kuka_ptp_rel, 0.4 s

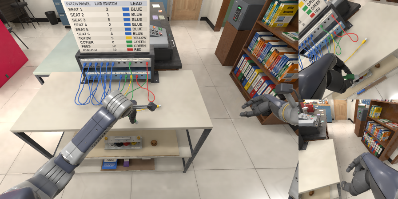R joints 77 36 -41 114 47 -91 34, 458 -368 1061, 28 45 -85, 85 -53 0, 15, tips 15 26 124, 15 68 126, 6 43 74, -10 40 66, -21 39 60. L joints 23 38 -59 103 14 -95 42, 490 70 956, -7 -2 -100, -100 1 7, 1, tips 12 -35 124, 17 -57 125, 7 -45 63, -10 -43 56, -22 -42 51. Torso joints 632. Base. Head 0 47. Camera 113 -1 1493, 68 0 -73, 0 -100 0

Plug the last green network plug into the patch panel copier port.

R: PTP_REL {A1 -0.02, A2 0.08, A3 0.04, A4 0.00, A5 0.06, A6 -0.04, A7 0.05}
R: GRIP(15.4)
L: PTP_REL {A1 0.91, A2 -1.23, A3 4.35, A4 1.07, A5 -1.96, A6 -0.78, A7 11.42}
L: GRIP(0.0)
